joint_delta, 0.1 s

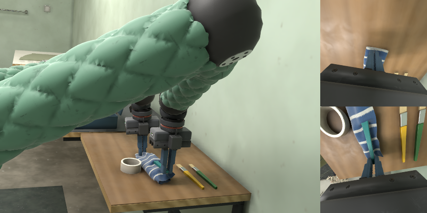R joints 125 23 -124 111 -64 63 166, 680 14 49, 0 0 -100, 100 -7 0, 9. L joints 93 52 -89 119 88 -90 -38, 690 222 19, 10 -2 -99, 96 -25 10, 2. Torso joints 482. Camera 215 -846 476, 43 87 -24, 90 -41 11

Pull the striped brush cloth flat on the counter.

R500500500501499500500498 L502502502500502498497501
